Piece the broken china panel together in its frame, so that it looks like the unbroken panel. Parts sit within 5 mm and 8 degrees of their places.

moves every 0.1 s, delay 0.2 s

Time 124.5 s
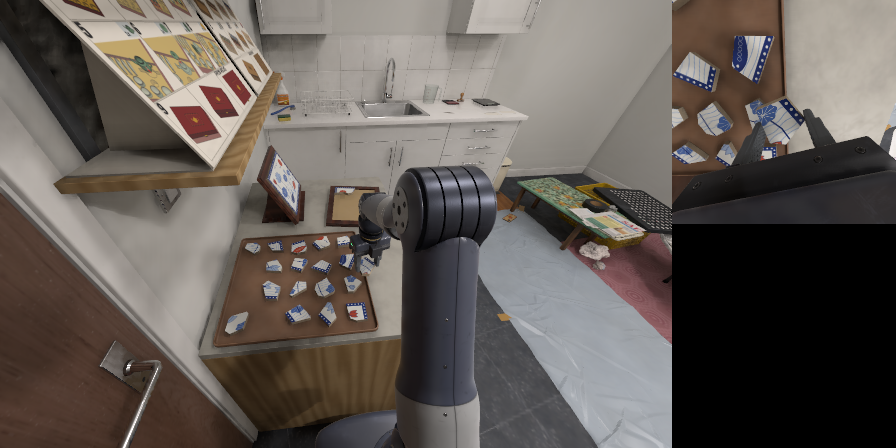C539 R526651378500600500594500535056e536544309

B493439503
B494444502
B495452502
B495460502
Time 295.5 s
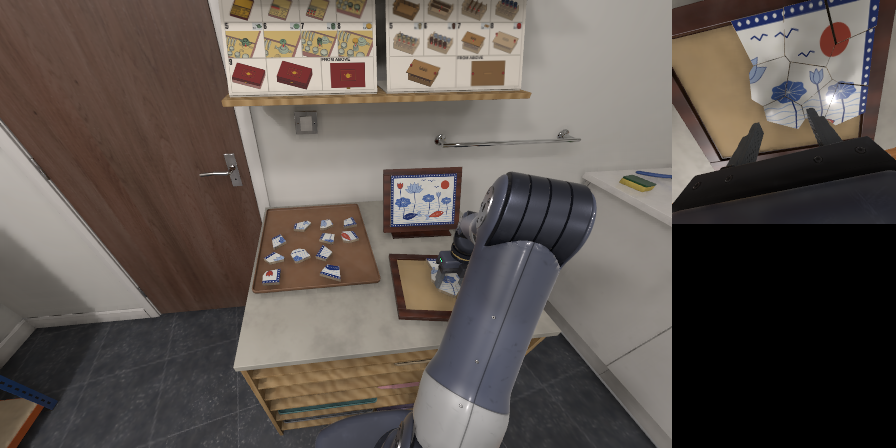C539 R589657367500600499600500506065e559546307

R500496500
hold
hold
hold
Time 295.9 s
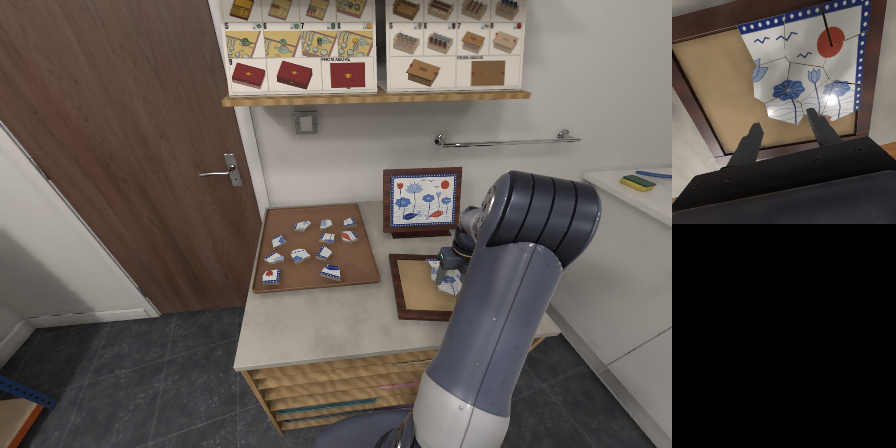C539 R588655367500600499600500506065e559546306

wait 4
R499499501500499500509
R496499503500498500500
R493499505500495500500
R490499508500493500500
R486498511500490500500
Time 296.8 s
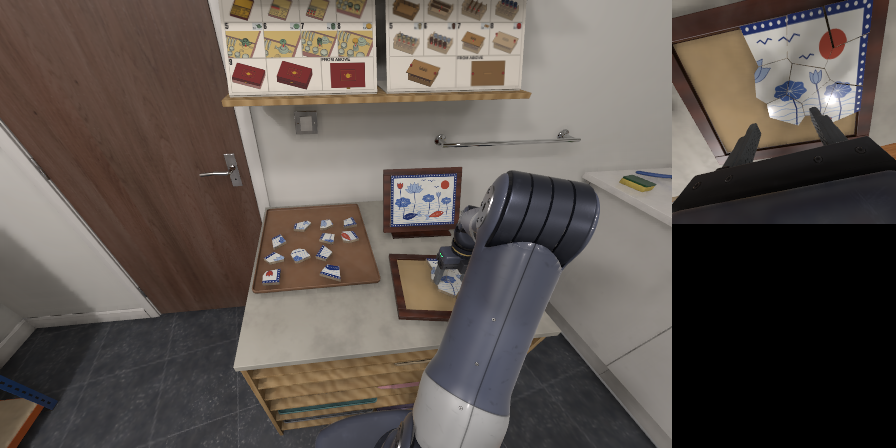C539 R587655368500600499600500508074e558546307

R483498514500488500500
R478497517500485500500
R475496520501483500500
R474497521501482500500
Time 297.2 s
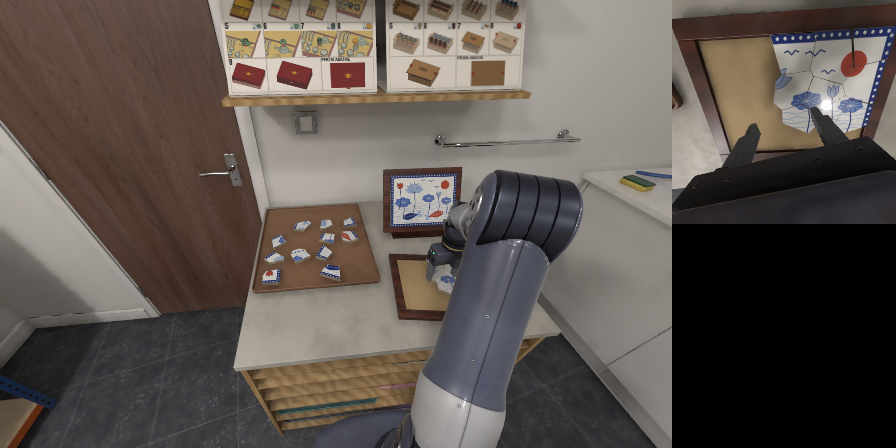C539 R581654374501600499597500525074e555547310

R475499521500481500500
R475499520500481501500
R475499520500482501500
R474500521500482500500
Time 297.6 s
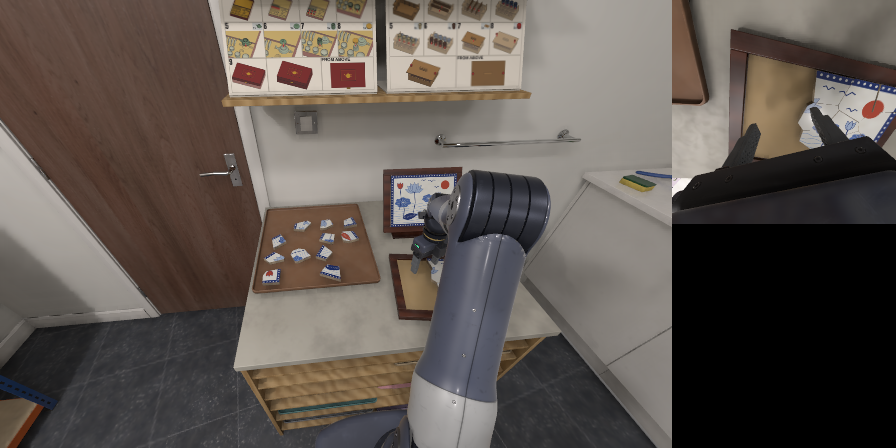C539 R569653383501600499586500551074e550550315

R473499522501482500500
R474499521501482500500
R474499520500481500500
R474500521500482500500
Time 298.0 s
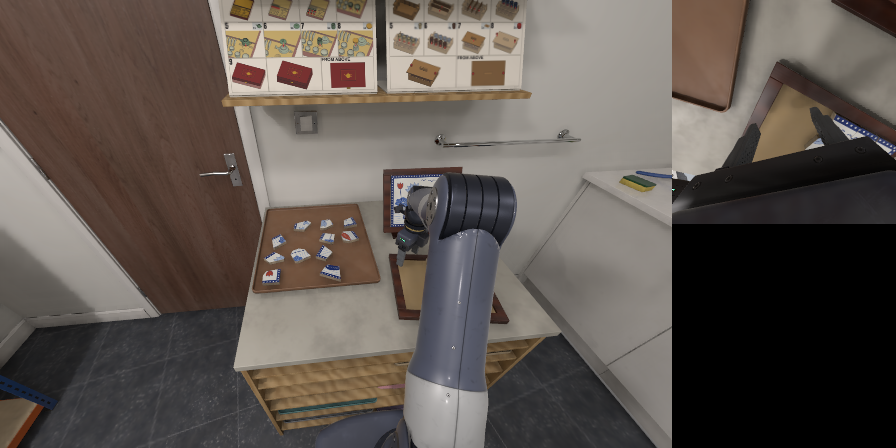C539 R558653393501600500569500573074e545553321

R473499522501482500500
R474498522501482501500
R474498521500481501500
R473500521500481500500
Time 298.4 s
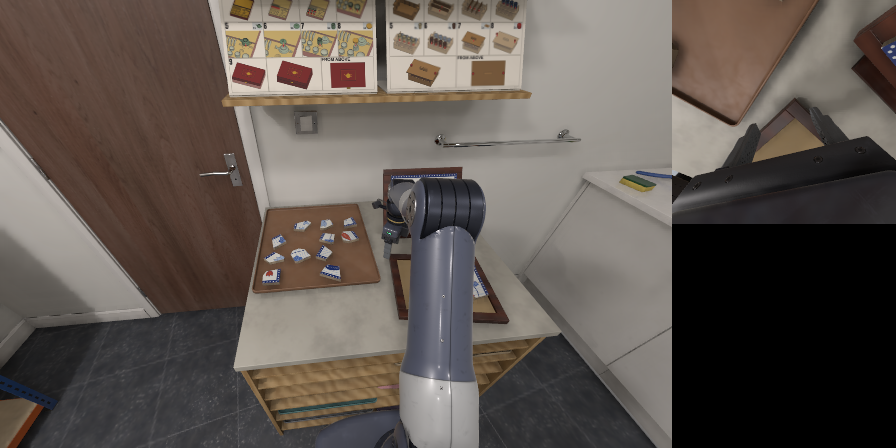C539 R546653402501600500545500589074e540559327

R473501520501482500500
R473501521501482500500
R474502521500482500500
R476503520500483500500
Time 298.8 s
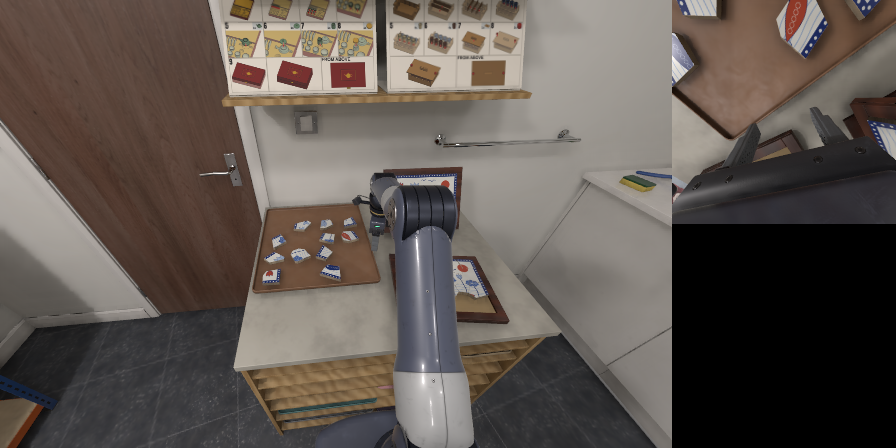C539 R534653412501600500518500598074e534566333

R477503518501484501500
R480503517501488501500
R482504516500493500500
R483505513500497500500
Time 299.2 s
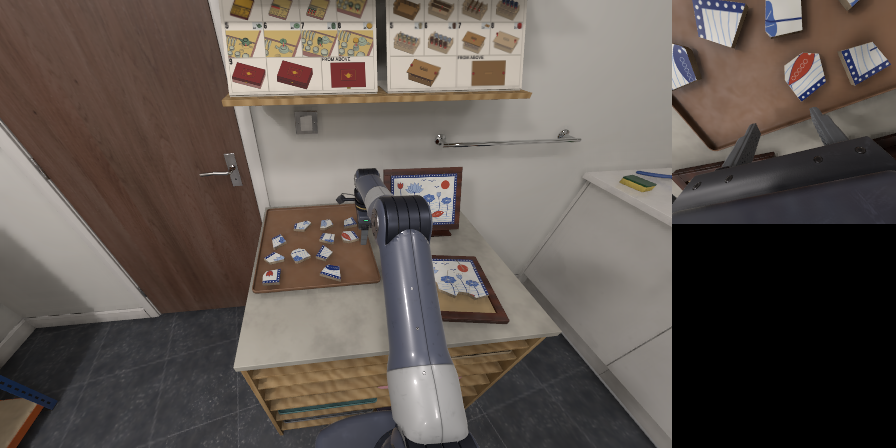C539 R523655421500600501493499600074e530576339

R485504510
R488504509
R490505508
R493505506
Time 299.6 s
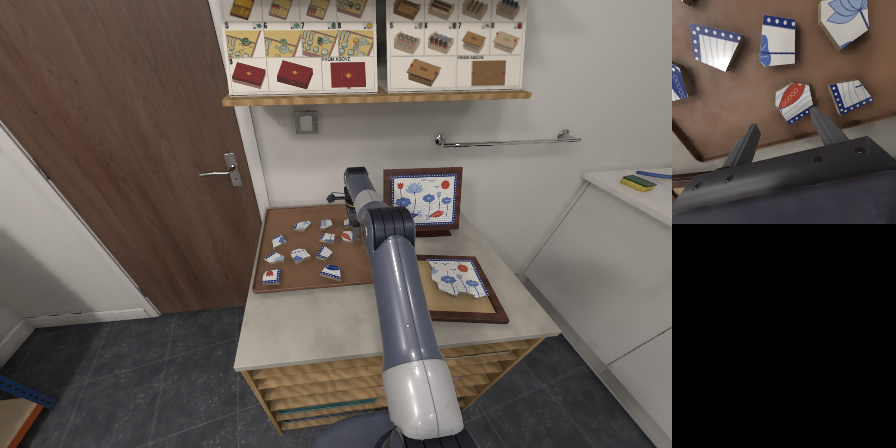C539 R516657427500600500489500599074e526586344

R495505504
R497505503
R499506502
R500504501
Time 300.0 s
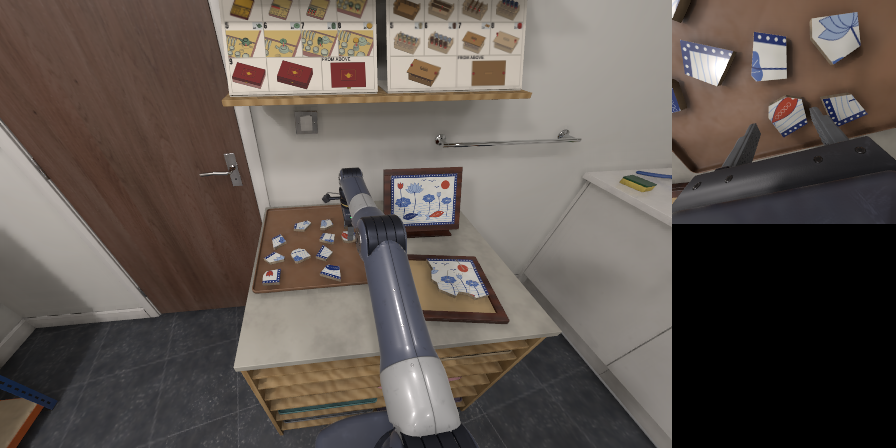C539 R513660429500600501489500599074e525592346

R500502500
R500501499
hold
hold
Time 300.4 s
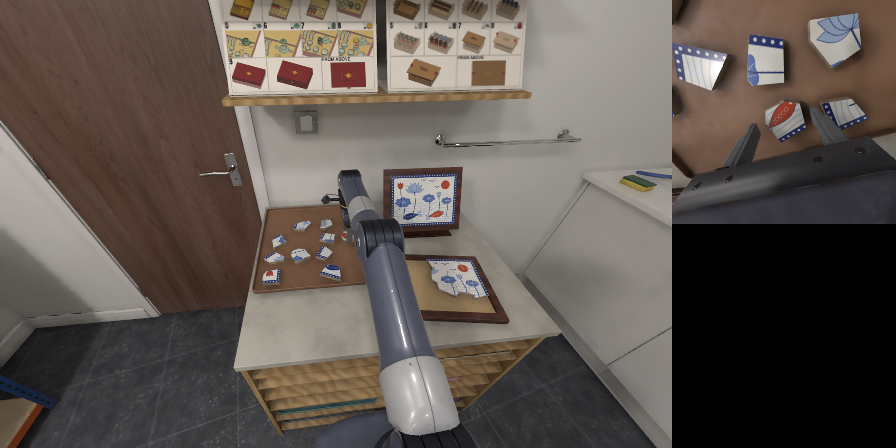C539 R512661430500600501489499599074e524593346

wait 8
R500500499
R501502499
R501503499
R501503499
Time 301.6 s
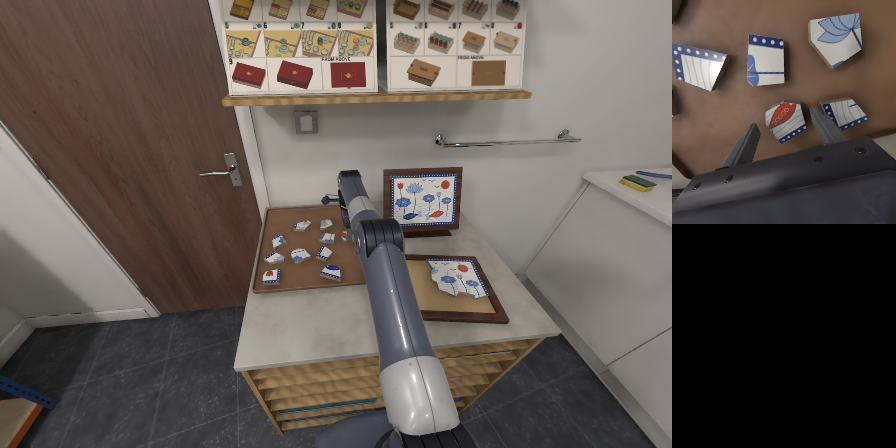C539 R512662430500600501489499599074e524593346

R501504499
R500505499
R500504499
R500503498
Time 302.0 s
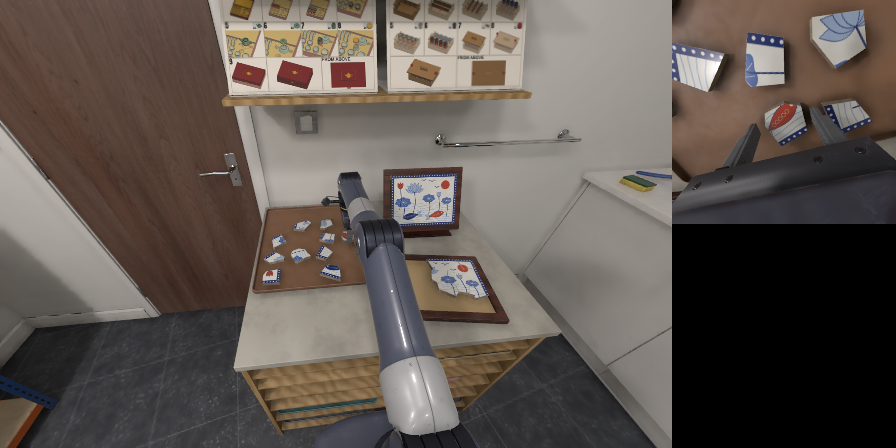C539 R513664430500600501489500599074e524594347

hold
R500500499
R500500500
hold
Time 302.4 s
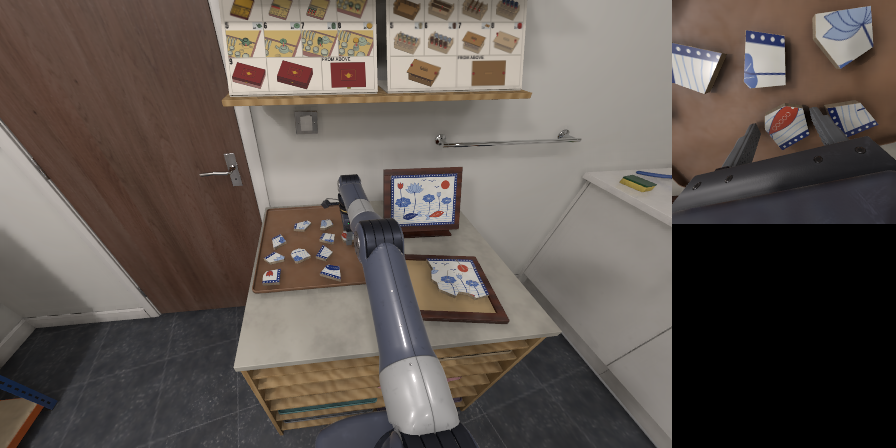C539 R512665430500600501489499599074e524594346

hold
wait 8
R501500499
hold
hold
